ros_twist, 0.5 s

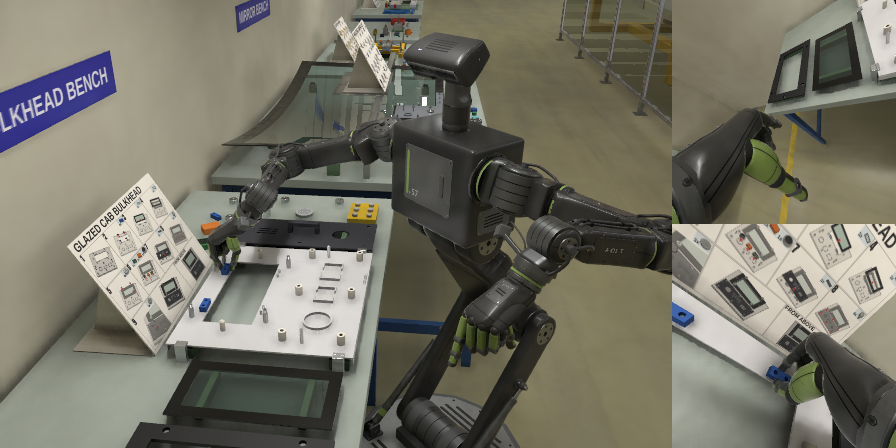R 506 -301 55, 0 -1 -100, 74 -67 0, 4, tips 16 32 124, 16 58 125, 7 46 63, -10 42 56, -22 42 51. L 370 457 196, 1 0 -100, -99 17 -1, 71, tips 15 13 123, 16 -104 124, 6 -43 74, -10 -40 66, -21 -39 60. Base. Camera 1038 1034 846, -49 -75 -43, -83 55 -1

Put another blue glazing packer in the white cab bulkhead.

right_twist: {linear: {x: 0.000, y: 0.001, z: 0.000}, angular: {x: 0.00, y: 0.00, z: 0.00}}
right_gripper: {position: 0.021}
right_thumb: {thumb_x: -0.002, thumb_y: -0.038, thumb_z: 0.005}
right_index: {index_x: -0.002, index_y: 0.043, index_z: 0.006}
right_middle: {middle_x: 0.000, middle_y: -0.002, middle_z: 0.011}
right_ring: {ring_x: 0.002, ring_y: -0.006, ring_z: 0.007}
right_little: {little_x: 0.001, little_y: -0.004, little_z: 0.010}
left_twist: {linear: {x: 0.000, y: 0.000, z: 0.000}, angular: {x: 0.00, y: 0.00, z: 0.00}}
left_gripper: {position: 0.071}
left_thumb: {thumb_x: 0.000, thumb_y: 0.000, thumb_z: 0.000}
left_index: {index_x: 0.000, index_y: 0.000, index_z: 0.000}
left_middle: {middle_x: 0.000, middle_y: 0.000, middle_z: 0.000}
left_ring: {ring_x: 0.000, ring_y: 0.000, ring_z: 0.000}
left_little: {little_x: 0.000, little_y: 0.000, little_z: 0.000}
cmd_vel: {linear: {x: 0.000, y: 0.000}, angular: {z: 0.000}}
